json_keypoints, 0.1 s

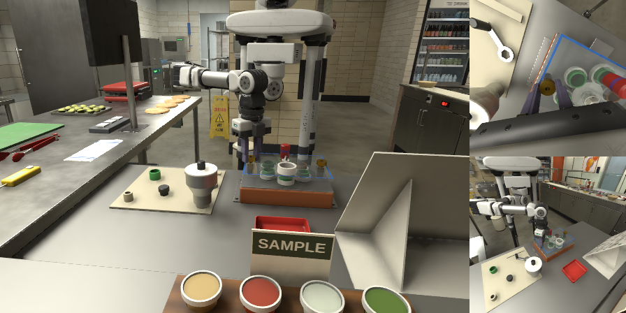R 674 78 106, 0 0 -100, -80 60 0, 29. Base. Camera 1449 338 418, -87 -35 -36, -38 93 1
{"arm": {"points": [673.6, 78.6, 226.0, 693.3, 63.9, 106.0, 654.1, 93.1, 105.9]}, "base": [0.0, 0.0, 0.000]}

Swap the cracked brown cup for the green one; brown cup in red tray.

{"arm": {"points": [673.8, 77.7, 225.9, 693.5, 75.5, 105.9, 654.5, 79.8, 105.8]}, "base": [0.1, 0.0, 0.000]}
